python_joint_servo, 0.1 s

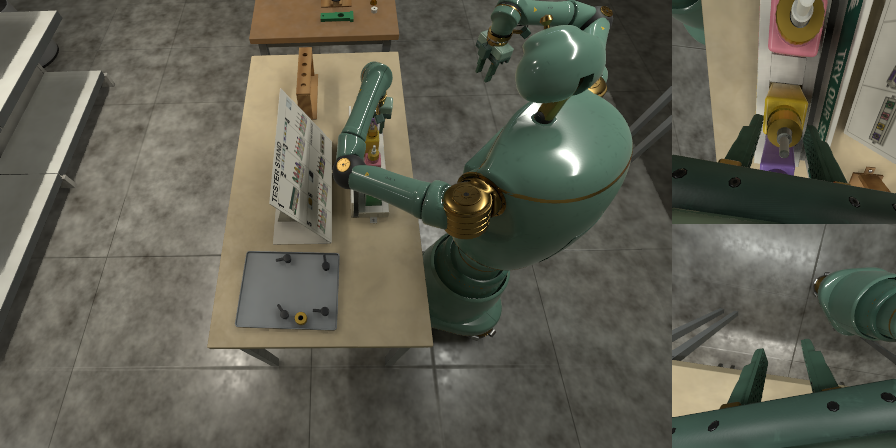R joints 96 74 -72 131 -126 128 -58, 361 -314 222, 0 0 -100, -94 35 0, 40. L joints 82 17 -68 89 123 -135 -114, 506 63 147, 0 0 -100, 78 63 0, 47. Torso joints 303. Base. Camera -18 704 1071, 34 -30 -89, -70 -71 -3
right.servo_j([1.668, 1.296, -1.253, 2.280, -2.199, 2.234, -1.011])
right.gripper.move(0.040)
left.servo_j([1.427, 0.300, -1.186, 1.556, 2.154, -2.350, -1.994])
left.gripper.move(0.047)
torso.move(0.303)
base.move(0.000, 0.000, 0.000)

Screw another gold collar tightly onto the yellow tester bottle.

left.servo_j([1.489, 0.324, -1.270, 1.557, 2.148, -2.239, -1.628])
